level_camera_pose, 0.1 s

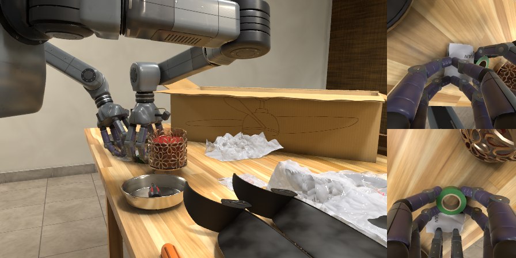R -153 279 1015, 1 100 -1, -49 0 -87, 35, tips 23 -27 175, 22 27 175, -22 31 175, -22 -32 175. L -234 278 1076, 43 86 -27, 72 -51 -47, 0, tips 22 6 176, 22 -7 176, -22 -8 175, -22 5 175. Camera 296, 0 18 98, 100 0 0
R462570504501600499451500413035t500500500i500500500m500500500r500500500 L442569519543586473572449453000t500500500i500500500m500500500r500500500

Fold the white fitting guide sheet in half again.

R461570504501600499450500414019t499514495i500480493m500478494r500522494 L442570519543586473572449453000t500485493i500522489m500518491r500479489
